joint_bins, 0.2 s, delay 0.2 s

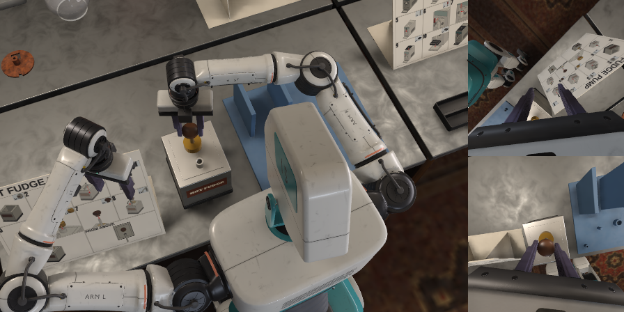R joints 108 -3 -90 70 -74 95 -82, 449 75 257, 1 0 -100, -42 -91 0, 43. L joints 142 65 -105 114 -56 110 12, 330 303 358, 0 0 -100, 65 76 0, 63. Torso joints 354. Base. Camera -189 240 1460, 39 -18 -90, -42 -91 -1

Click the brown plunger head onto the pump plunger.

128 129 128 130 128 127 129 8 128 128 128 128 128 128 128 126 128 128 128 128
